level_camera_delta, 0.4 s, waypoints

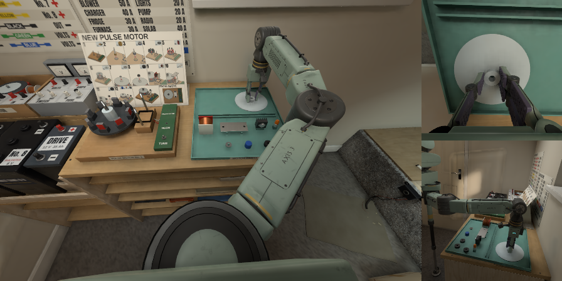R 201 436 615, 0 100 0, -100 0 -5, 30. Base. Head -3 52. Camera 468, 0 78 62, 100 0 0

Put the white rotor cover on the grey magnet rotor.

R470456491500500500490 B500500500 E501499
